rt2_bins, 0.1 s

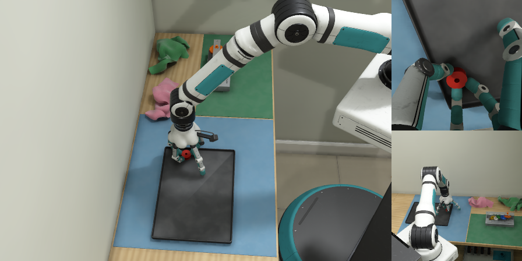R 554 395 22, 0 0 -100, 57 82 0, 26, tips 0 -22 146, 89 -29 145, 13 17 146, -12 16 147, -91 -29 145. Camera -72 1106 1307, 40 -49 -78, -80 -60 -3

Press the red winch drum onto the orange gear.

0 128 128 129 128 128 128 237 128 128 128 128 128 128 128 128 128 128 128 128 128 128 128
